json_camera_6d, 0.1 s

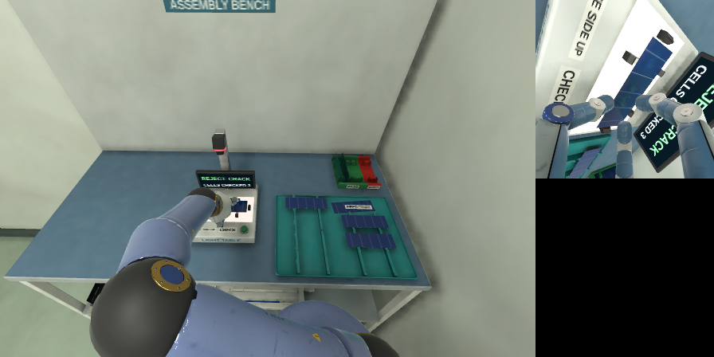R -147 99 805, 2 17 99, 1 -99 17, 29, tips 0 -22 147, 19 11 146, -20 11 146. Base. Head 0 46. Camera 737, 0 -70 -72
{"arm": {"position": [-0.147, 0.099, 0.805], "rotation": [-1.000, -0.008, 0.021, 0.011, -0.986, 0.167], "gripper": 0.029, "thumb": [0.000, -0.022, 0.147], "index": [0.019, 0.011, 0.146], "middle": [-0.020, 0.011, 0.146]}, "base": [0.000, 0.000, 0.000], "head": [0.000, 0.798]}

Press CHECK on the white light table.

{"arm": {"position": [-0.156, 0.098, 0.811], "rotation": [-0.990, 0.008, 0.138, 0.013, -0.987, 0.157], "gripper": 0.039, "thumb": [0.000, -0.028, 0.147], "index": [0.024, 0.014, 0.146], "middle": [-0.024, 0.014, 0.146]}, "base": [0.000, 0.000, 0.000], "head": [-0.001, 0.798]}
